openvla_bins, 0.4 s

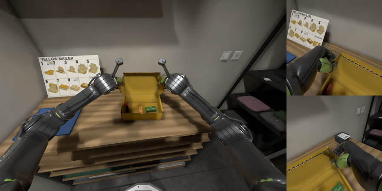R 101 -76 578, -47 16 87, 73 -48 48, 11, tips 15 41 124, 21 70 126, 4 63 125, -12 56 122, -27 54 109. L -123 -77 578, 46 15 88, 74 48 -47, 0, tips 16 -45 122, 21 -64 125, 4 -58 125, -12 -55 121, -28 -57 109. Base. Head 0 40. Camera 502, 0 -77 -64

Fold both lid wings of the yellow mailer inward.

128 128 128 128 128 128 0 129 138 123 128 122 127 128 125 127 127 132 128 128 136 128 128 128 128 128 128 128 0 128 127 127 128 128 128 129 129 127 128 128 128 128 128 128 128 128 128 128 128
